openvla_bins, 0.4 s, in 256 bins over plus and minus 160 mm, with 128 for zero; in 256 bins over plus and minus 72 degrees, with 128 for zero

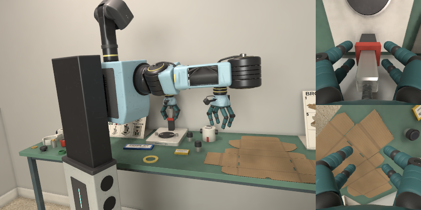R 281 83 998, 7 98 21, -50 -14 85, 50, tips 19 -33 131, 19 33 131, -19 33 131, -19 -32 131. L 83 79 1437, 7 98 19, -93 0 37, 51, tips 19 33 131, 19 -34 131, -19 -33 131, -19 33 131. Base. Camera 1262, -7 -98 -20

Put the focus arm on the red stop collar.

128 128 128 128 128 128 113 128 128 128 128 128 128 128 128 128 128 128 128 127 124 127 128 128 128 129 128 128 128 128 128 128 128 129 128 128 128 128 128 128 128
